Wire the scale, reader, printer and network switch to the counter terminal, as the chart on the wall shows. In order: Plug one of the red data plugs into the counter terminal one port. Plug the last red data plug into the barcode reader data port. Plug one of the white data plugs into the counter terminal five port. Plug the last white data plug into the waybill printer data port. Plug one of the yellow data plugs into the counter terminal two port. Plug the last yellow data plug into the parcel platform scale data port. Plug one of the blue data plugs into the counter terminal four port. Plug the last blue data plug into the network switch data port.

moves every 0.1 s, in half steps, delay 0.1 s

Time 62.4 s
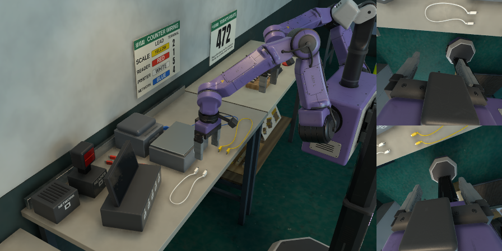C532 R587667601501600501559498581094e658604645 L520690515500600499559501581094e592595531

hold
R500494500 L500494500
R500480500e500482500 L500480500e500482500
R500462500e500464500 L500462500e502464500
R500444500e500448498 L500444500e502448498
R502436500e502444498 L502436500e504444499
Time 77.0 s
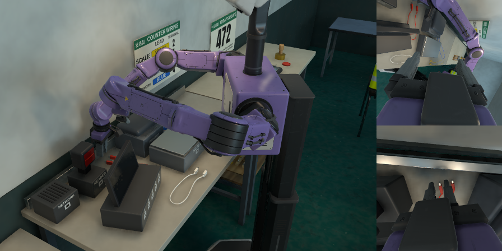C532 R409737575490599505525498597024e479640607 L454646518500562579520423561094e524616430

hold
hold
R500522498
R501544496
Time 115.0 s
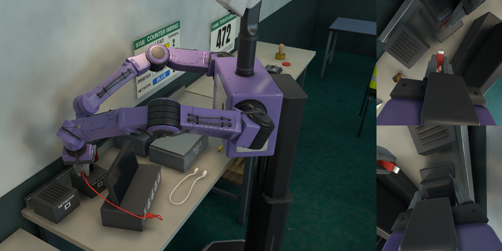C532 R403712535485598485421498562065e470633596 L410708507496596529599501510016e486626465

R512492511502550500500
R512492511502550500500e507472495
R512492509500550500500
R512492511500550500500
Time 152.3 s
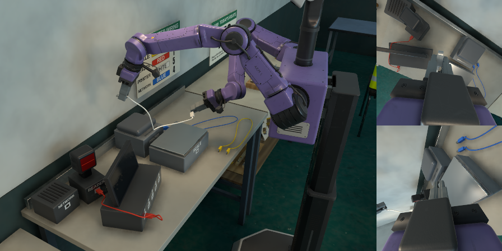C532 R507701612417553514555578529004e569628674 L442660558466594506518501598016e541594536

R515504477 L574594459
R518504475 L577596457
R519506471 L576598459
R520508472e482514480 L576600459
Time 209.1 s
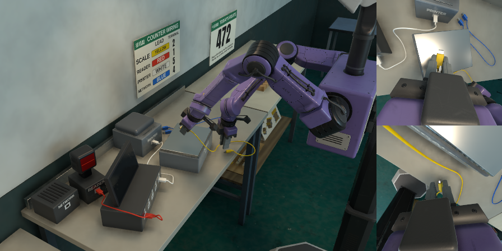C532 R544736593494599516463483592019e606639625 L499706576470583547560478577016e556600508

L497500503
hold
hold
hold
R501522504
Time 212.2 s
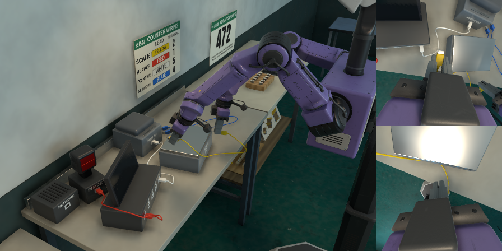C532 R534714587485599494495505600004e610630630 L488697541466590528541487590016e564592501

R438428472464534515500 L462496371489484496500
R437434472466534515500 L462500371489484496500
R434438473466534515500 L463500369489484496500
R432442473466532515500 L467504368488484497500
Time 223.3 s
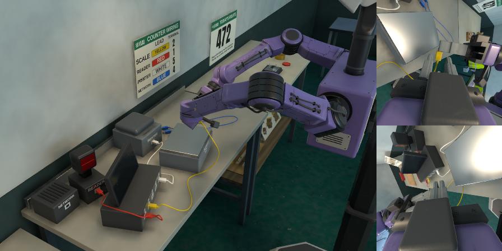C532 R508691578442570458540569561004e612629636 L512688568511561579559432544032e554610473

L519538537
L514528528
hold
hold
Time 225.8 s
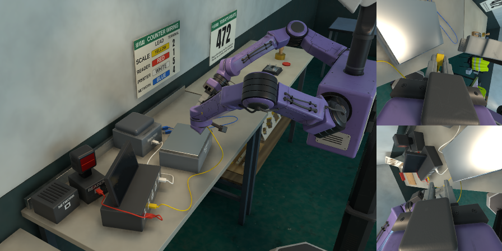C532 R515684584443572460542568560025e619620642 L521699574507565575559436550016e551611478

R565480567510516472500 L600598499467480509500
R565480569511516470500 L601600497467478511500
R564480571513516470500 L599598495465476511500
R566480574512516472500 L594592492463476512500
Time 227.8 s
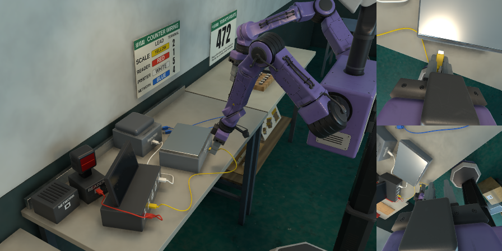C532 R555670624485598492586517548025e644597648 L530728569467594509530501596016e564601531

hold
R498500500
hold
hold
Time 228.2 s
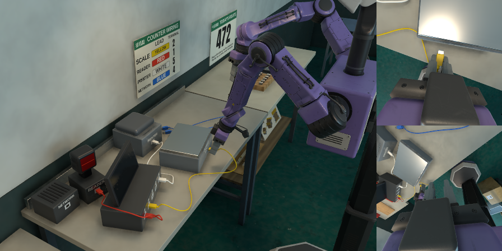C532 R555670624485599492586517548025e644597648 L530728569468594509530501596016e564601531

hold
L506518522
L511536543
L518554567
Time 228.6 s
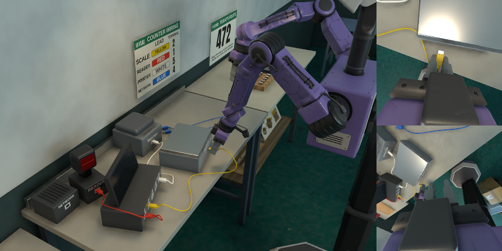C532 R555670624485599492586517548025e644597647 L530728570468594509530501596016e564601531

L518560578
L506552567
L494538546
L489522524
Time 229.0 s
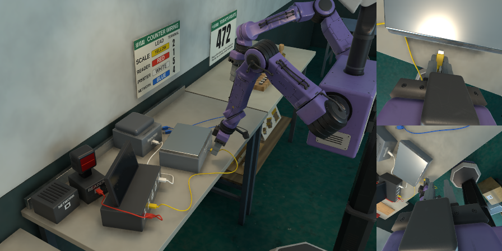C532 R555670625485599492586517548025e644597647 L532737581468594509529501596016e563611540

L492510509
hold
hold
hold
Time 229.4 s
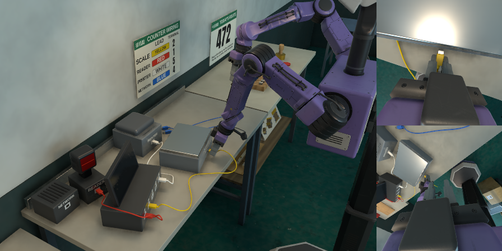C532 R555670624485599492586517548025e644597647 L531740583468594509529501596016e562614541

hold
L496500501
L491500502
L489500504
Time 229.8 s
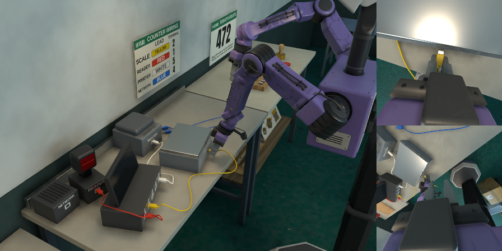C532 R555670624485598492586517548025e644597647 L531740584468594509530501596016e562614541

L489500506
L486500507
L485500505
L483500504
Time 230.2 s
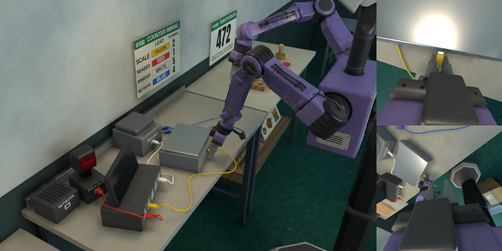C532 R555670624485598492586517548025e644597647 L530740584468594509530501596016e560615541

L480500506
L478500506502500502500
L476500507
hold
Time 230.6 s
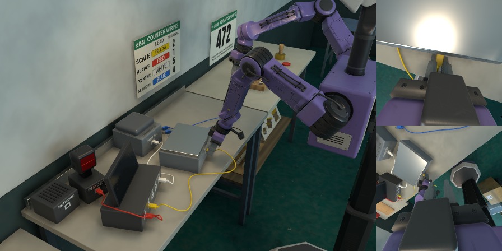C532 R555670624485598492586517548025e644597647 L528740585468594509530501595016e559616540

hold
hold
hold
L496504501500500500500
hold
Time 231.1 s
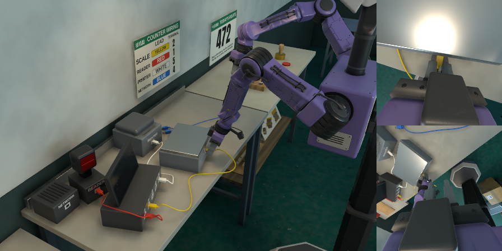C532 R555670624485598492586517548025e644597647 L528740585468594509530501595016e559617539

hold
hold
R498498500 L498502500
hold
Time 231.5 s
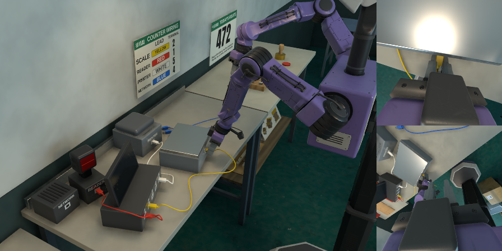C532 R555670624485598492586517548025e644597647 L528740585468594509529501596016e559616540

hold
hold
R498496500 L500500500
hold
hold
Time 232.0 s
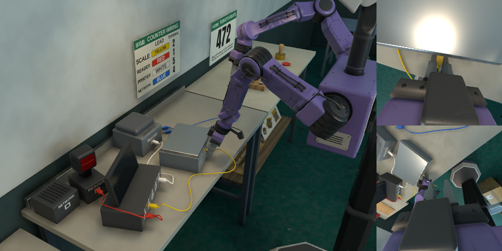C532 R555670624485598492586517548025e644597647 L528740585468594509530501596016e559616540

hold
hold
L500500500500500500515
L500500500500500500514
hold
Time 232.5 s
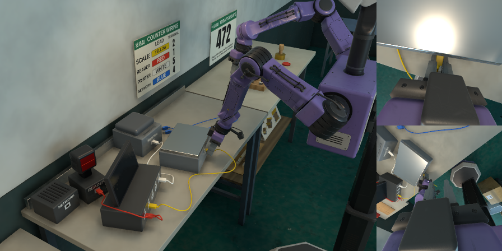C532 R555669624485599492586517548025e644597647 L528740585468594509530501596028e559616540

hold
R508504502496498501508 L500492500
R520516504489492502500 L498474500
R535528508481484502500 L505452497
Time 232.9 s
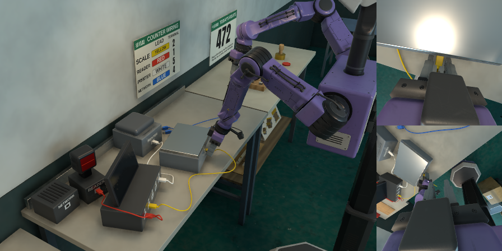C532 R555669624485598492586517548033e644597647 L528740585468594509530501596030e559616540

R551538509473476502500 L516432493
R559540511467474503500 L527422489500496498500
R563540512463472502500 L532424486498490498500
R565540512461470502500 L528438486497480495488
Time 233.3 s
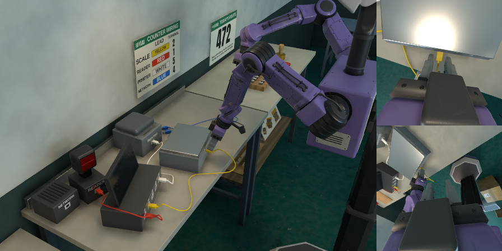C532 R563675626485596475579527555033e653605660 L530729584468594509529500596030e561606533

R563540510461470502500 L519458486495472493500
R563542510463470502500 L511476486493466492500e504488491
R563540510463470502500 L507486487494466490500e500496498
R565538510463470502500 L505492487493464492500e500502502
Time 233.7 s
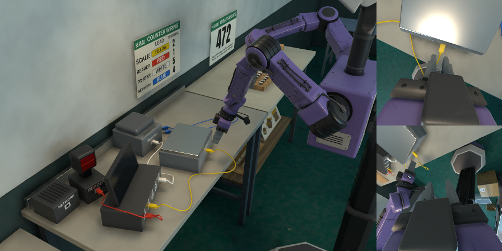C532 R572681628489589455570539560033e659614667 L533723582470595504517501599018e562603530

R567536510461470502500 L504492489493464492500e496504501
R567536510460470504500 L504496489493464492500e494508501
R567534512460470504500 L504496491495464493500e494508501
R569536513463470502500 L502498490495466493500e493510503
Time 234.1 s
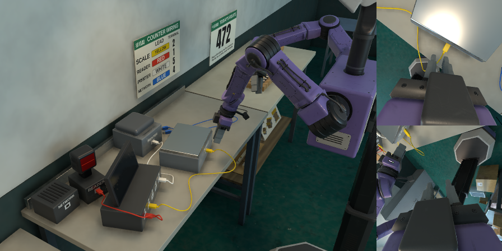C532 R583687629497577436559553561033e666625673 L534721580474597495497505600018e562604531

R569536513463470502500 L502498490495466493500e493510503
R569536513463470502500 L502498490494464490500e493510503
R569536513463470502500 L502498490494464490500
R566534514463470502500 L502498490493464492500
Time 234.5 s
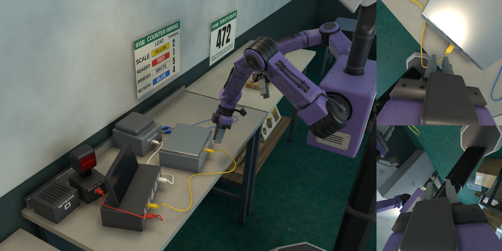C532 R595694632509560420546568556033e670635676 L534721578481597487475509596018e560606531

R568534515463470502500 L502498490495464493500
R568534515461470502500 L502498490495466493500
R570534517461470502500 L502498490495466493500
R566530516465472503500 L502500490495468493500
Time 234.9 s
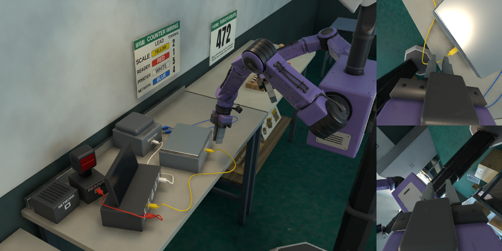C532 R605698634521544413538579549033e670639676 L535721577488598481459512590018e559607531

R558526515469474503500e487534501 L502500492495472493500
R543520511477480503500 L501498496497480495500
R525514506
R512506503
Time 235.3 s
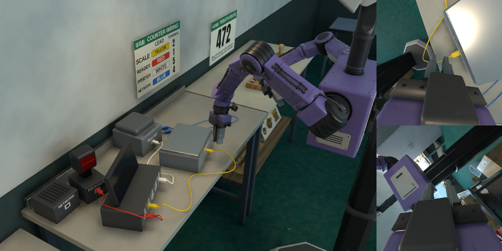C532 R614703637533528410530587538033e668645677 L535720576495597478445516582018e558608531

L502500498
hold
hold
hold
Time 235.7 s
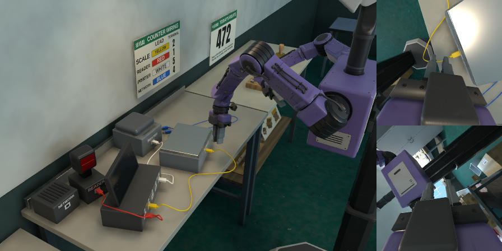C532 R616704637535526410529588537033e667646677 L535720576496597477444516581018e558608531

hold
hold
L500502500
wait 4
B505500499
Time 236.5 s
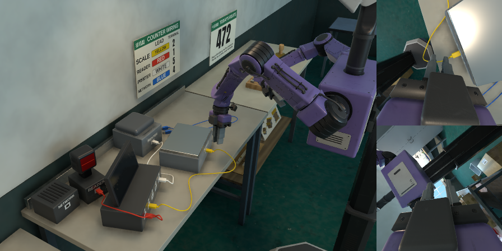C532 R616704637535526410529588537033e667646677 L535721576496597477444516581018e558609531

B514500497
B526500494
B537500491
B547500489
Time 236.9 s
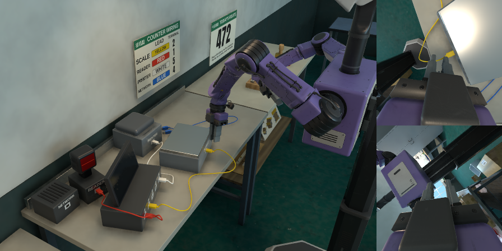C532 R611703641534527410529588537033e664646679 L530720581495597478445516582018e553609535

B554499487
B561499485
B565499485
B568499486
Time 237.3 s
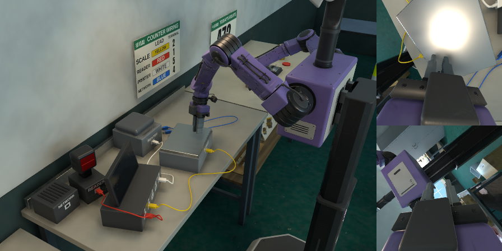C532 R592704658530526408531588535033e646646695 L508720601494597478449516584018e528609556

B569499484
L498500500 B568499485
B565499485
B560499486
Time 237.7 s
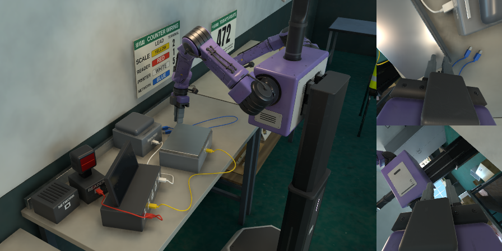C532 R575704675526526407532588534033e633646707 L489721621494597478452517586018e511609572

B553499488
B544500491
R503498497500500500500 B534500493
B524500494
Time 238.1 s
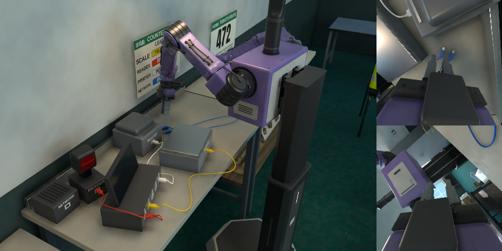C532 R562704689523526406533588533033e619646720 L474721638493597478455517588018e493609589

B513500496
hold
hold
hold
